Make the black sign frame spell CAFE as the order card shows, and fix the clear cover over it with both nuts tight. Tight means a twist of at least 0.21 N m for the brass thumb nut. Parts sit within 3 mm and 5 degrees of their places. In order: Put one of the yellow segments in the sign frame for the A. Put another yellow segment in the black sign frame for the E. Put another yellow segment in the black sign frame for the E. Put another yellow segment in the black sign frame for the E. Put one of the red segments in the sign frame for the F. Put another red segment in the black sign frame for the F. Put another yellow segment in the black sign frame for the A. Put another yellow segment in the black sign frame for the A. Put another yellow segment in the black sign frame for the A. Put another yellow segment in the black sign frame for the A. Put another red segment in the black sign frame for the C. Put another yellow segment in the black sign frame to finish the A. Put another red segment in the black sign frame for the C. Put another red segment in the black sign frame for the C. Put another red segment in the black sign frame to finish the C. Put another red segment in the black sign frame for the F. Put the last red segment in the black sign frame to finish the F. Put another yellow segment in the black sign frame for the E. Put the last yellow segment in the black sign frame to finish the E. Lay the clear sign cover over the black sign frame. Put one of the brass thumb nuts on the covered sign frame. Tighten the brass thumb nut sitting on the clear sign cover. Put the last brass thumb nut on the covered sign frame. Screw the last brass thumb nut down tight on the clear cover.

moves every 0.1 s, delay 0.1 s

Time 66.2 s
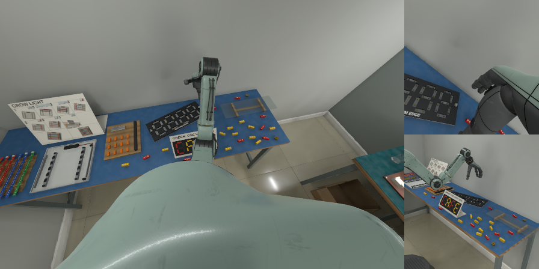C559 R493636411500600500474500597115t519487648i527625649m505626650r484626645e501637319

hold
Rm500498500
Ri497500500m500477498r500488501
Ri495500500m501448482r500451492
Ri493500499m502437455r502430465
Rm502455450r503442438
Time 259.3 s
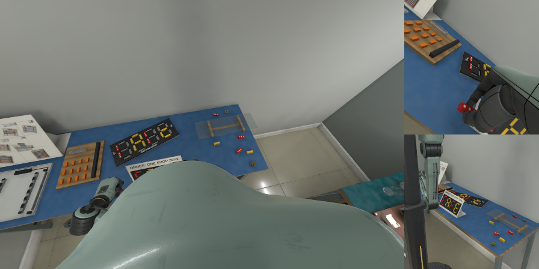C559 R382688286500600504472496596002t519541649i522570651m508552581r487549572e476661253

R468499534500494501500
R475499539500495501500
R480500543500495502500
R484500545500495502500
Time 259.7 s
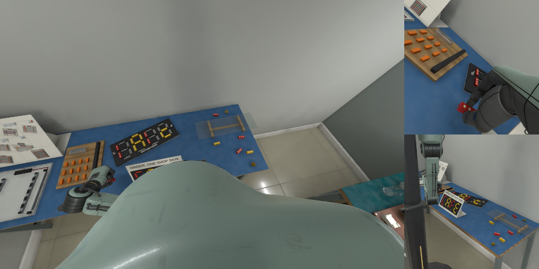C559 R371688300500600503465497594002t519541649i522570651m508552581r487549572e467659256

R487500545501495501500
R494501546501494501500
R501502546501494501500
R510504545501496501500
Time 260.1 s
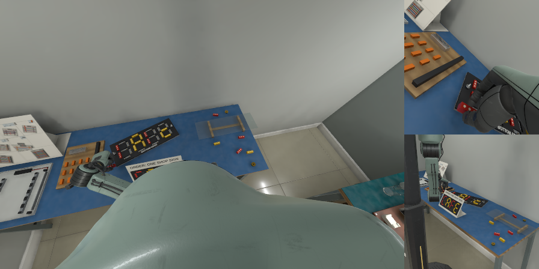C559 R366689323499600503456497590002t519541649i522570651m508552581r487549572e461656265

R515506541501497502500
R516513533
R513520525
R508522515
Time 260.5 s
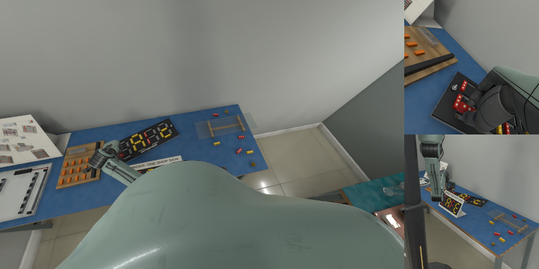C559 R371693337498600503453496588002t519541649i522570651m508552581r487549572e463656269

R505522506t502505499m500501499r499501499
R502518501
R501513500500500500500
R501509500
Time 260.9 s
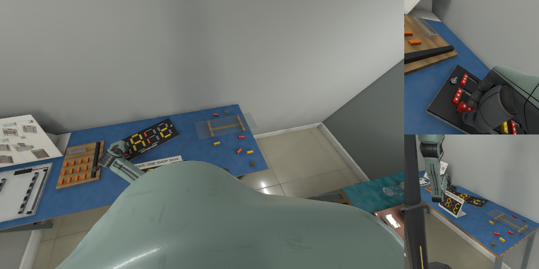C559 R373701339498600504454496588002t520541649i522570651m508553580r486550571e466657269

R501506501
hold
R500500500
hold
hold
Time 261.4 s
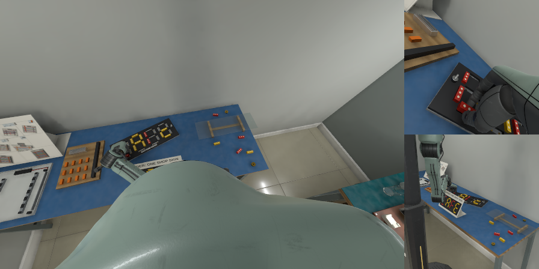C559 R373704340498600504454496588002t520541649i522570651m508553580r486550571e466657269

R500500500500499500500
R500500501500497500500
R500500501500497500500
hold
R500501500
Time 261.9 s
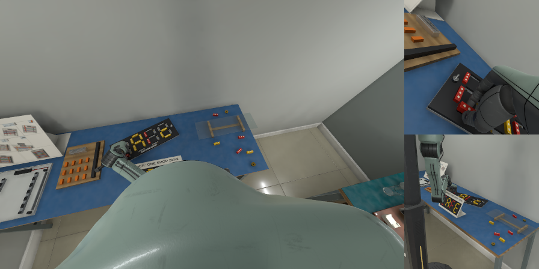C559 R373704340498600504451496587002t520541649i522570651m508553580r486550571e466657269

hold
R500501500
R500501500
R500502500
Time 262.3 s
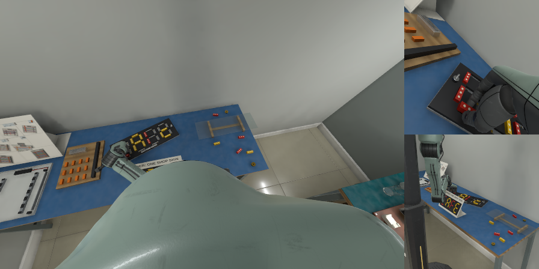C559 R373704340498600504451496587002t520541649i522570651m508553580r486550571e466657269

hold
R500501500
hold
hold
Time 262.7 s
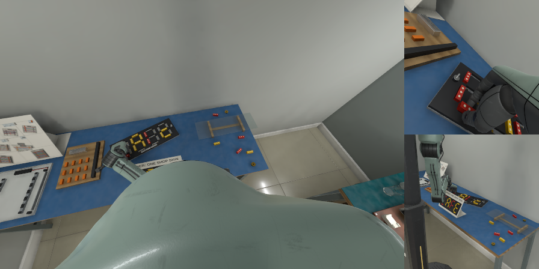C559 R373705340498600504451496587002t520541649i522570651m508553580r486550571e466657269

hold
R500500500t500505499i501495498
hold
R501500500
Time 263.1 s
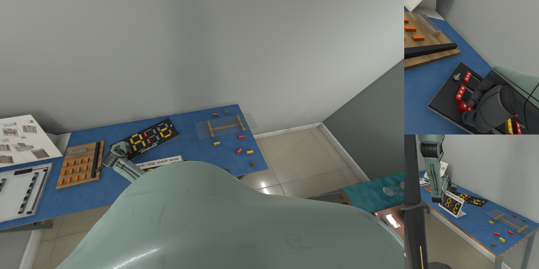C559 R373705340498600504451496587002t520541649i522570650m508553580r486550571e467657269

hold
R500500500
hold
hold
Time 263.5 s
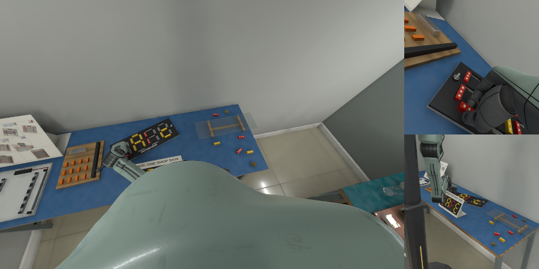C559 R374705340498600504451496587002t520540649i522570650m508553580r486550571e467657269

Rt500502499i500498499
Rt500500499i500499500
Rt500499500i500501500
hold
Rt500499501i500501500
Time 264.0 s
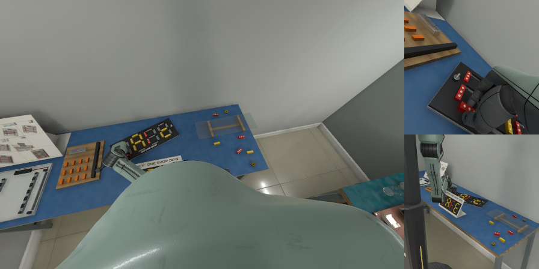C559 R373705340498600504451496587004t520539648i522570650m508553580r486550571e467657269

Rt500499500i500502500
Rt500496500i499505500m500500501
Rt500496500i499506500m500499504r500499504
Rt500497500m500498505r500499506
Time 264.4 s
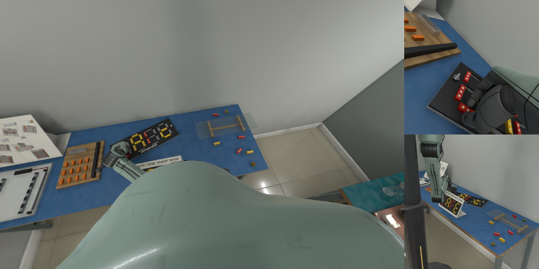C559 R373705340498600504451496587007t520537649i522573650m508553580r486550571e467657269

Rm500498505r500499506
Rm500499504r500499505
hold
Rm499501502
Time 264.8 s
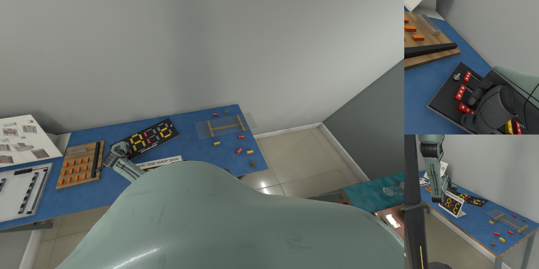C559 R373705340498600504451496587011t520535649i521577650m508551587r486549578e467657269

Rm499501502
hold
Rm500501501
hold
R500495500
R500487500
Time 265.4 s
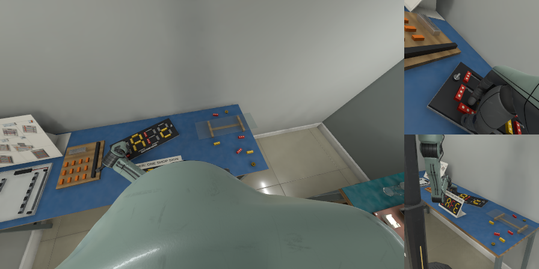C559 R374705340498600504451496587011t520535649i521578650m508552589r486548579e467657269

R502478501
R504468503
R511465507
R522467513
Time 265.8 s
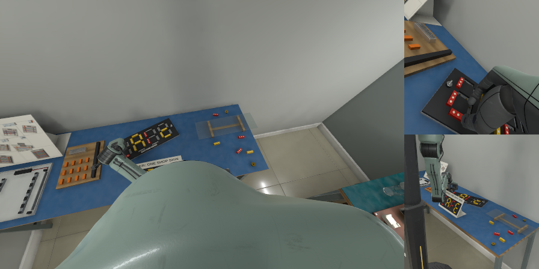C559 R375693341497600504451495587012t520535649i521578650m508553589r486548579e466657270

R532475519500501500500
R539487522500504500500
R542497524499506499500
R543501525499507499500
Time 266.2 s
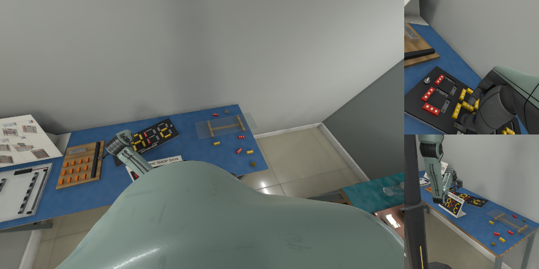C559 R392684351497600504455496589012t520535649i521578650m508553589r486548579e472658271

R542502525500507499500
R542502525500507499500
R542502525500507499500
R542502526500507500500
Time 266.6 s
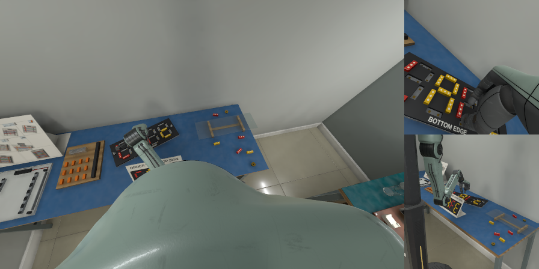C559 R409685361498600503464496593012t520535649i521578650m508553589r486548579e477659271

R541502525500506500500
R541502525500506499500
R541502525500507499500
R541502525500507499500
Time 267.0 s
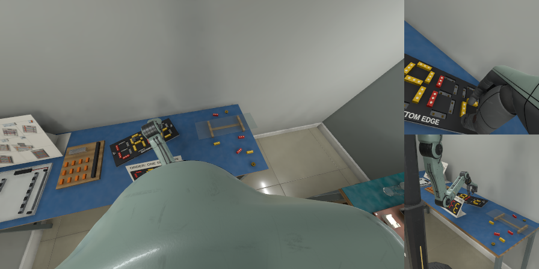C559 R428686372498600503473497596012t520535649i521578650m508553589r486548579e482660273

R542501525501507499500
R542501525501507499500
R541502524500507499500
R541502524500507500500
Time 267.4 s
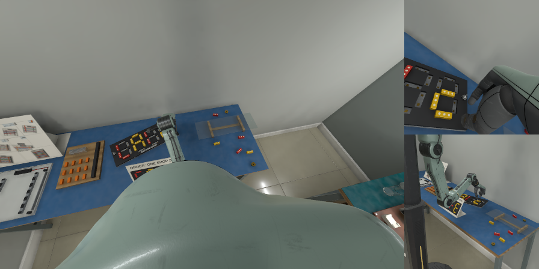C559 R446687383499600503483497599012t520535649i521578650m508553589r486548579e485659276

R542501525500507500500
R542501525500507499500
R542501525500507499500
R541501524500507499500
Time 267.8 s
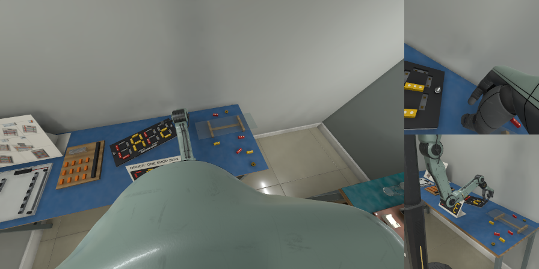C559 R468687395499600502495498600012t520535649i521578650m508553589r486548579e489657284

R541501524501507499500
R541501525501507499500
R541501525500506499500
R542502525500506499500
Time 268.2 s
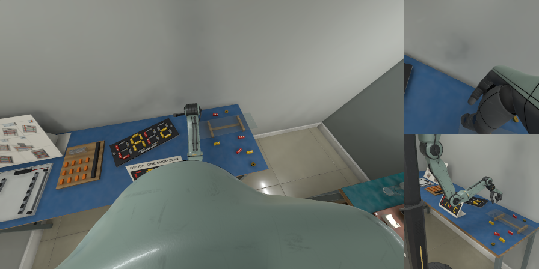C559 R486688406500600502505498600012t520535649i521578650m508553589r486548579e493654292

R543501525501507500500
R542501525501506500500
R542501525500504499500
R541501525
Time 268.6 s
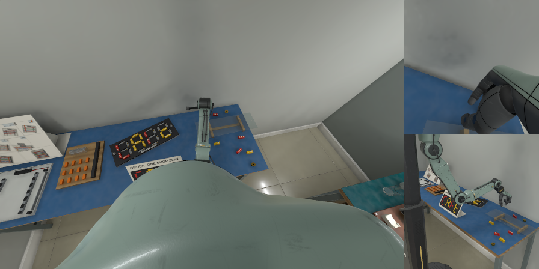C559 R503689416500600501513499599012t520535649i521578650m508553589r486548579e498651300

R540504525
R539510523
R532517518
R522524513
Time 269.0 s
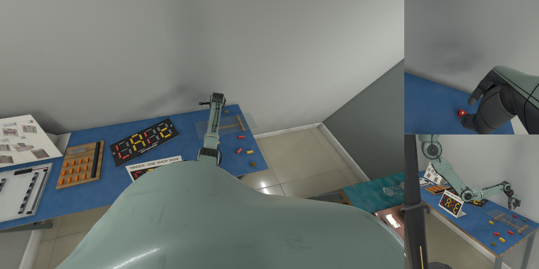C559 R521692427500600501514499599012t520535649i521578650m508553589r486548579e505643310

R512527508
R505525504
R500521501
R499516500
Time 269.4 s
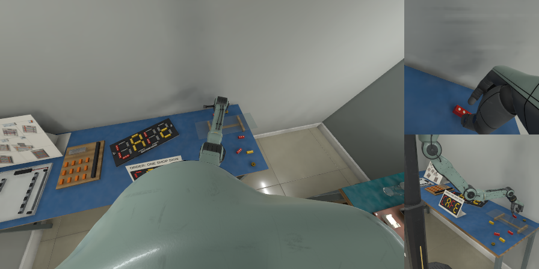C559 R526703430500600501514499599012t520535649i521578650m508553589r486548579e509639315

R499511500
R499507500
R499504499
hold
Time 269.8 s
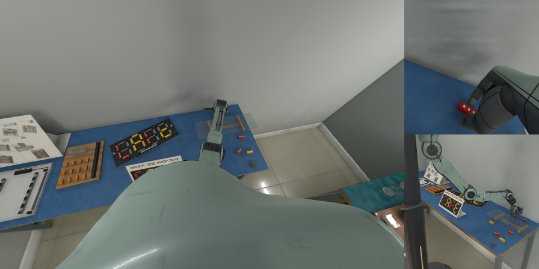C559 R526708430500600501514499599012t520535649i521578650m508553589r486548579e509639315

R500500500
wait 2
R500500500t500504500i500496500
R500501500t500506500i500494500
Ri500494500
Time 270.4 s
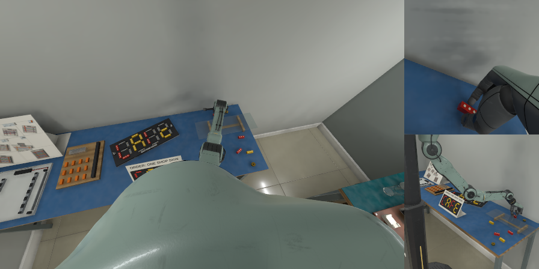C559 R526708430501600502514498599007t520538649i521574651m508553589r486548579e509639315

Rt500505500i501494500
Rt500505500i501494500
Rt500502499i501497499
Rt500505498i501494498m500500498r500500498
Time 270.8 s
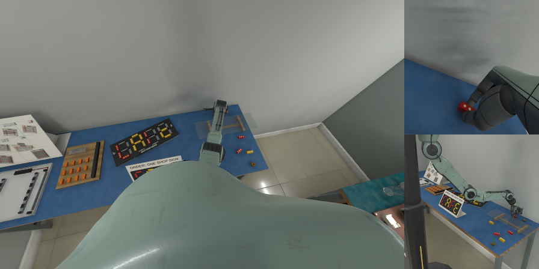C559 R526708430501600502514498599002t520541650i522571651m508553589r486548579e509639315

Rm500500496r501500496
Rt500507498i500494498
Rm500500496r500500497
Rm500500496r500500497
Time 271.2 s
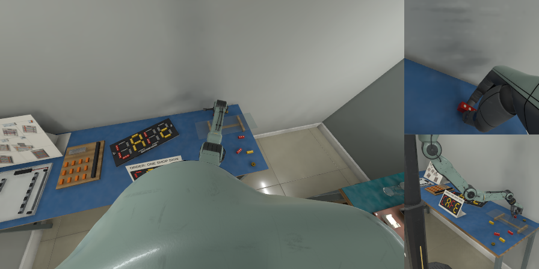C559 R526708430501600502514498599001t519541649i521570650m508553585r487548575e509639315

hold
R500498500t501506499m500500497r500501498
R500491500
R499483500
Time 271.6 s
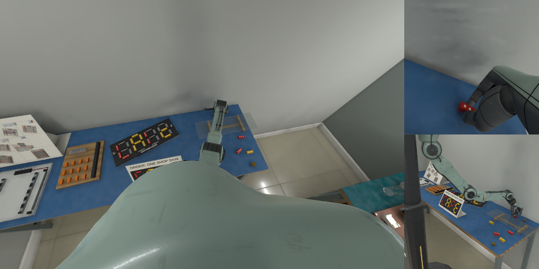C559 R526707430501600502514498599001t519541649i521570650m508553581r487549572e509640315

R497473499m500500499r500501499
R493465497
R482464493
R470469489
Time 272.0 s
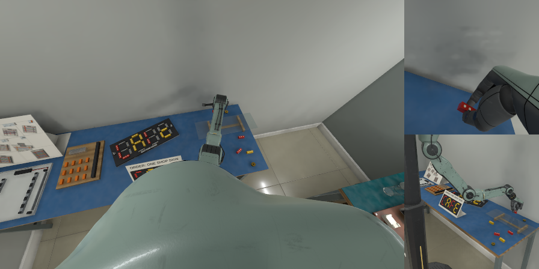C559 R524694429501600502514498599001t519541649i521570650m508553580r487550571e508641313

R461481485500497500500
R456491484500495500500
R454497483499494500500
R453499482499494501500
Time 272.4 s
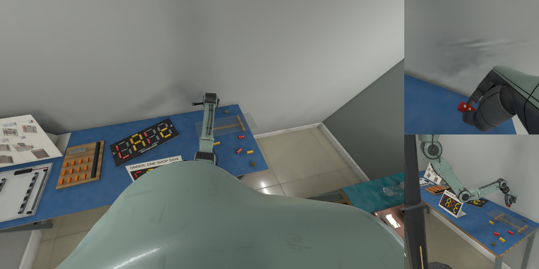C559 R506687422501600503509497600001t519541649i521570650m508553580r487550571e501646307

R453500482499494501500
R453499482499494500500
R453499483500494500500
R454500483500494501500
